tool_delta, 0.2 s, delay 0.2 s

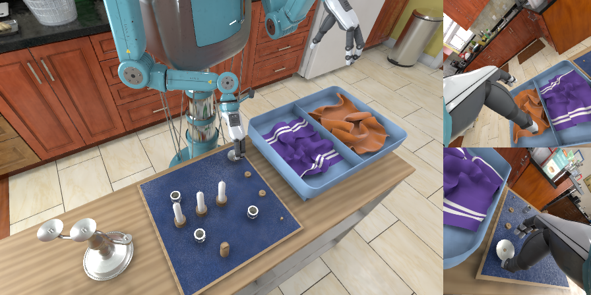R 60 644 558, 0 100 0, 19 0 -98, 66, tips 15 6 124, 24 87 125, 7 88 126. L 316 341 659, 0 100 0, -70 0 72, 96, tips 15 12 123, 21 -106 124, 4 -106 125. Base. Camera 713, 1 75 66, 100 -2 0

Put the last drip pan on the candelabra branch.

R499500533500500500496t500502500i500498500m500498500 B500500500
